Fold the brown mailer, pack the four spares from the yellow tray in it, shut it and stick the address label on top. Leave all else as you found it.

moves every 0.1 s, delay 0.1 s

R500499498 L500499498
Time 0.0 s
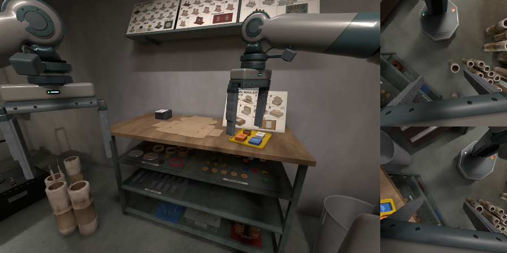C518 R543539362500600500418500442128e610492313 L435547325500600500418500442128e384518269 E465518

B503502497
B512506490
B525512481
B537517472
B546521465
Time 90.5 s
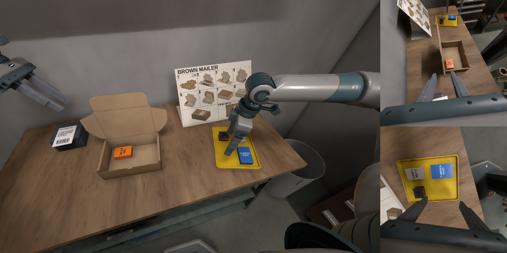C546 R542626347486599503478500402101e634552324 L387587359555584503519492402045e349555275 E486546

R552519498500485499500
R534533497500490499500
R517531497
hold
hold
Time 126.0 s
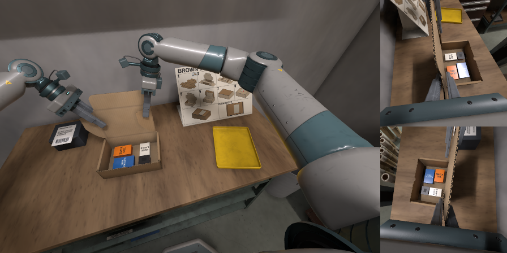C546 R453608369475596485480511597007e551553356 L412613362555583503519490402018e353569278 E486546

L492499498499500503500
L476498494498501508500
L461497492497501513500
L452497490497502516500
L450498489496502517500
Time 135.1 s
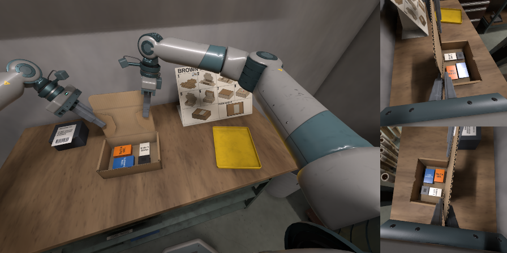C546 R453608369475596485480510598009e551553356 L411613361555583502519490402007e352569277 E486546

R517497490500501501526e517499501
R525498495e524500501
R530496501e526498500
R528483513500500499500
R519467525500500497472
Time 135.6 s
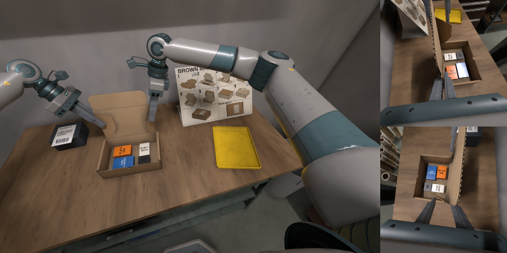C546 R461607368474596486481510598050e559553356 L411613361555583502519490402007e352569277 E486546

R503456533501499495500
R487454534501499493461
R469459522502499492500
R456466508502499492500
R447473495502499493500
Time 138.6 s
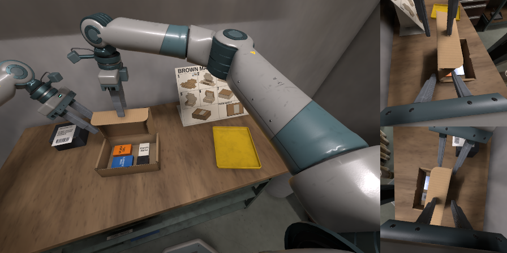C546 R435596362490599498481500598048e525538350 L406612356552585502519490402050e350568274 E486546

L489526457504501513500
L497532453504501513512
L506536459504501512500
L511537469503500509500
L511528481502500506500
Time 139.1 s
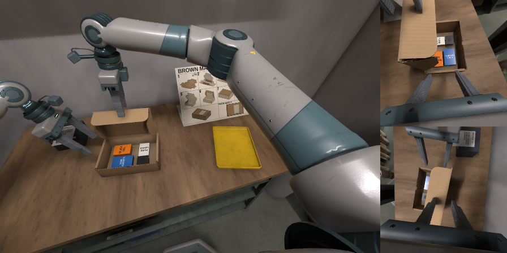C546 R435596362490599498481500598048e525539350 L404626340536593506519499402074e343570259 E486546

hold
L504506496
hold
hold
hold
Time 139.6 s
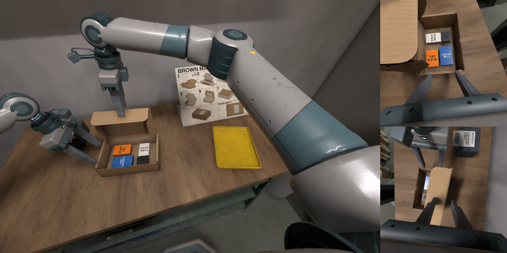C546 R435596362490599498481500598048e525539350 L405630337533594507519501402074e342571258 E486546

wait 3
L501499500
hold
hold
L500504505500503500506
R502503497501499500500 L499509509500506500500
R504508481504497501500e507499502 L499513509500506500500
R507514464507494501503 L500513505e504503508
R508519457509490501500 L500509501
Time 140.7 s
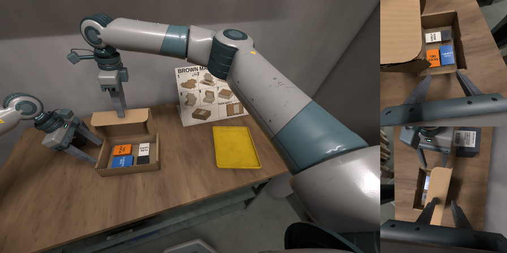C546 R435596361490599499480499598048e526538350 L405632340534594505515500401080e344572260 E486546

R508522459511485500504
R506526467511483499500
R505529473511481499505
R504531476510481498500
R504530479510482498506
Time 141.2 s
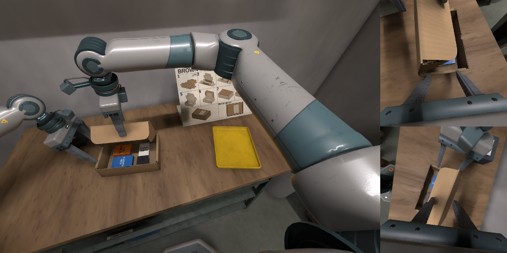C546 R437606346488599512461485591060e528540352 L405633341535594505514500401080e344572261 E486546

R504528483509487499500
R502524486508491500500e493522500
R501522489508495500503e493556501 Le501503501
R501523491508498500500e491578498
R502527492509500501505e491587494
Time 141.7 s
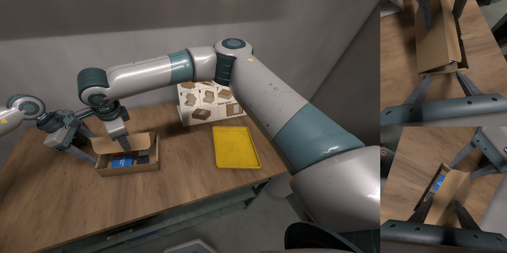C546 R437615339487597521448475581071e526553352 L404633341535594505514500401080e343572261 E486546

R502530494508501501500e492574491
R502532495505501501511e497555492
R502527496498501499500
R502519494489500498500
R502513492482500497500
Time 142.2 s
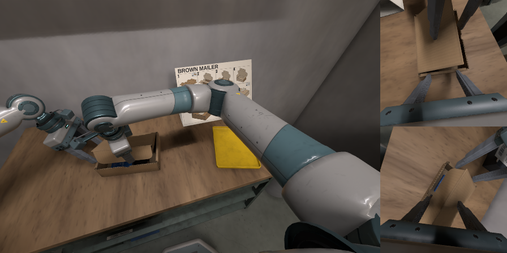C546 R438626336486595527448470580088e525574350 L405633341535594505514500401080e344572261 E486546

R503512490478500497512
R503514489478500497500
R502515489480500497509
R502514491485500498500
R501512494
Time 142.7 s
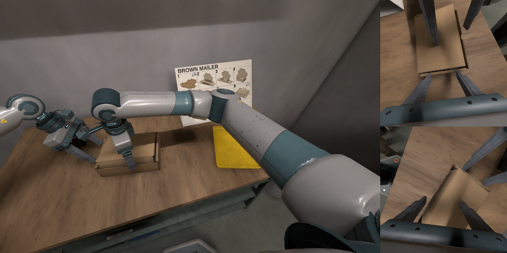C546 R438630333490599503448492585110e527579349 L405633340535594505514500401080e343572261 E486546

R501509497
R501506498
hold
R501505498498499499500
hold
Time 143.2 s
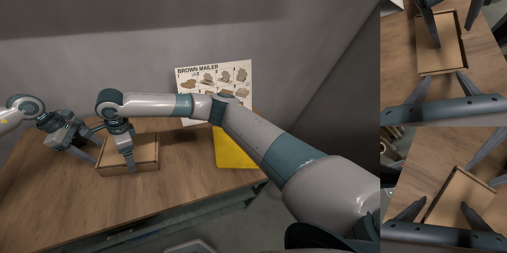C546 R438633332490599497448497585110e527582348 L404633341535594505514500401080e343572261 E486546

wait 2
R501499498 L501499500
R502492499 L501492500
R502481499 L501481500
R504468499498500499478 L502467499501500500494
R514454500499499500500 L501451498508501499500
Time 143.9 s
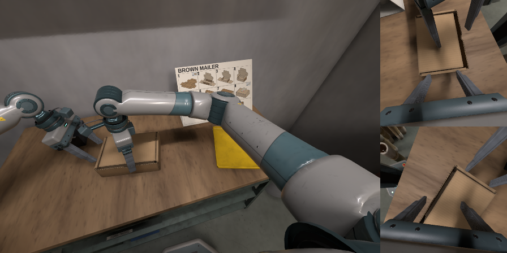C546 R439629331491599495448500585099e527579348 L405629340534594505514500401079e344570260 E486546

R526446502499499501464e519469512 L498442497515502497488
R540449506499498502500e539460517 L486444495521502495500
R551459510498497502479e552465517 L473453492523503494494
R560480515498497502500e562483513 L456466489524503493500
R565499518498497502480e569501508 L444476487524503493493
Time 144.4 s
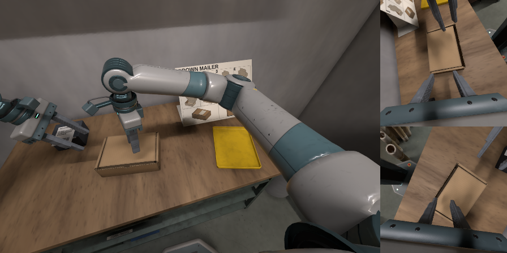C546 R453612335489599493445499584042e541567354 L398610339540588527511524404061e337564243 E486546

R568513519498498502500 L436483487524502493500
R571519518498498502479 L432487486524502493494
R571522518498498502500 L431490486524502494500
R568522517 L431494486524502494493
R550517513499498500500 L431498487524502494500
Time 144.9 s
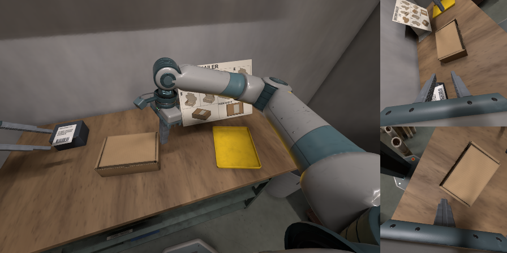C546 R477617342486599491443499582000e566572354 L374605334549572549512550414041e334561218 E486546

L431502487525502494494
L430505488525502494500
L431507489524502495495
R502500500500500500500 L442513496523501496500
L460519505520501496500
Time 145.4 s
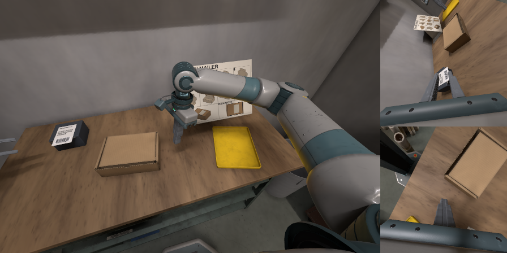C546 R487621345486599490442500581000e579575352 L345607329557546568515575436030e335557205 E486546

L486525517
L506529527508500499500
L522532533503500500500e500525531
L528532534
L523522526
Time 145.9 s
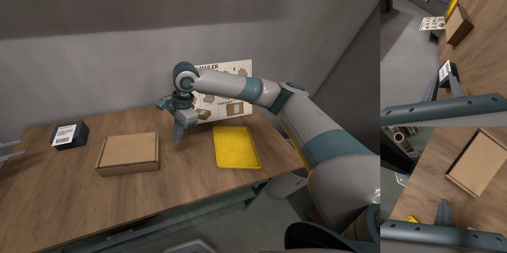C546 R487621345486598490442500581000e579575352 L344618337558537572517582445030e335565212 E486546

hold
L507504505
hold
hold
hold
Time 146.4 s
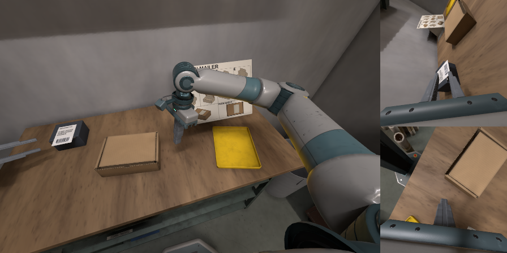C546 R487621344486598490442500581000e579575352 L348622343558537573517582445030e335569217 E486546

hold
hold
L507503506500500500511
L513507514500500500521
L518510520
L520510522
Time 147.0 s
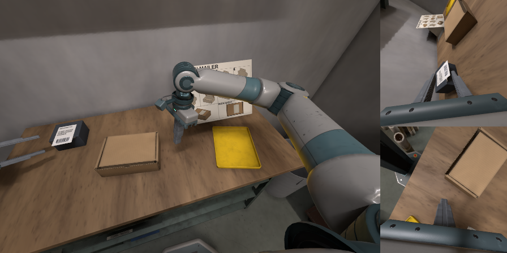C546 R487621345486598490442500581000e579575352 L351624346558537573517582445051e335571220 E486546

L519509520
L516507516
L512504511
hold
hold
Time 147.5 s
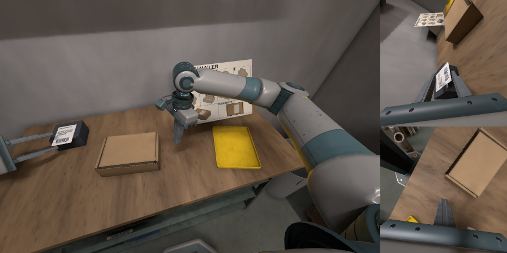C546 R487621344486598490442500581000e579575352 L356627352558537573517582445051e336575225 E486546

hold
hold
L501499499500500501460
L501499499500500501460
L501499499500500500460
hold
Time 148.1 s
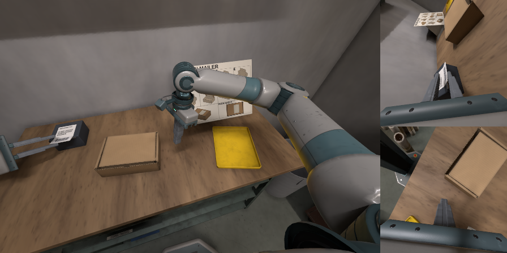C546 R487621344486598490442500581000e579575352 L356628352558537573516582445011e336575225 E486546

hold
hold
hold
hold
hold
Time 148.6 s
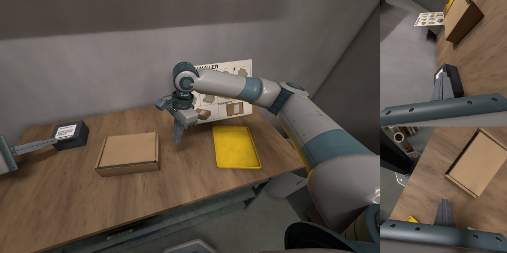C546 R487621344486598490442500581000e579575352 L356628352558537573517582445000e336575225 E486546

hold
L501496499
L501491499
L500483501
L499474505
L498465508
